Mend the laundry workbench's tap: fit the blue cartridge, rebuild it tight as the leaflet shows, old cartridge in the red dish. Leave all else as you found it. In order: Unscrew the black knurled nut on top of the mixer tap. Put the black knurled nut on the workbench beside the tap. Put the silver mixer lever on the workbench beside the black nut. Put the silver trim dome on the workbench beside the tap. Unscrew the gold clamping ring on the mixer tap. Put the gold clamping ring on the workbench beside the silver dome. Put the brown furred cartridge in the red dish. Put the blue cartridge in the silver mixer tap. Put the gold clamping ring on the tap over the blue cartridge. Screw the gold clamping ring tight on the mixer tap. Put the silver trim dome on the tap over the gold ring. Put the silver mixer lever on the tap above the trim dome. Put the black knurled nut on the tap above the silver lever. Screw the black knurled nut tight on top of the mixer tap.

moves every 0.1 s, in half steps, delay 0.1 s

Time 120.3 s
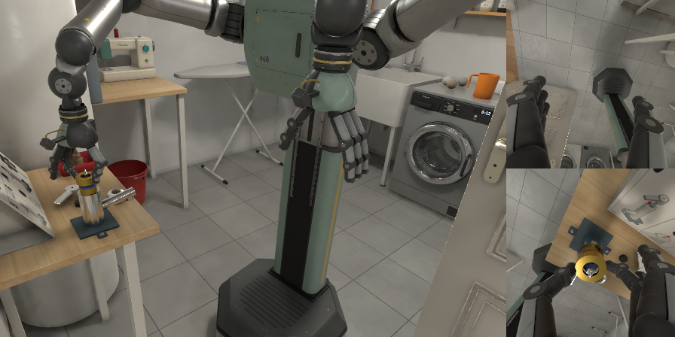C526 R398610442501600500404501528040t500471645i523577645m500528646r477578645e411506509 L530565386500600500427500569126t500576645i523426647m500426647r477426647e602479397

R502498502
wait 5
R500498504
R500498506
hold
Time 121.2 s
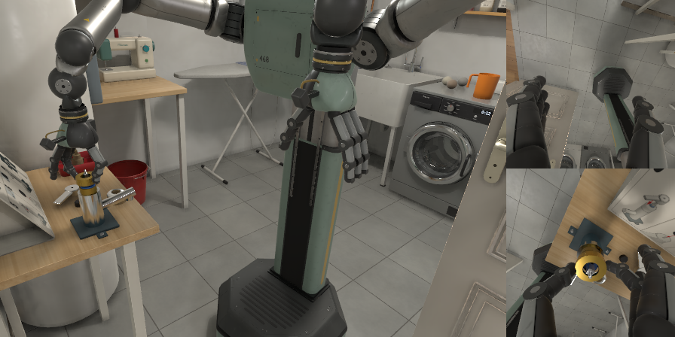C526 R398610442501600500404501528040t500471645i523577645m500528646r477578645e411506510 L530565386500600500427500569126t500576645i523426647m500426647r477426647e602479397

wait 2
R502500502
R502502500
R502504500
R502506502
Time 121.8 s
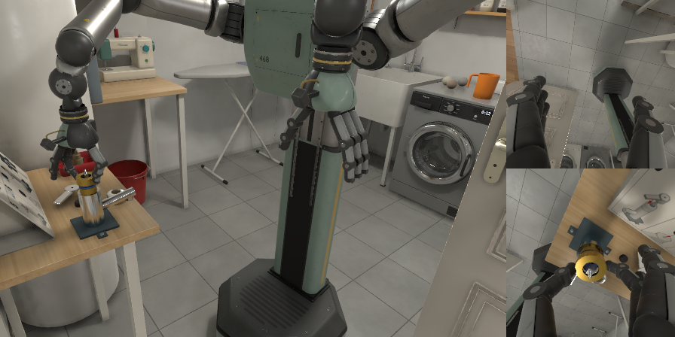C526 R398611442501600500404501528040t500471645i523577645m500528646r477578645e411506509 L530565386500600500427500569126t500576645i523426647m500426647r477426647e602479397

R502508504
R500508502
R500508502
R502508502
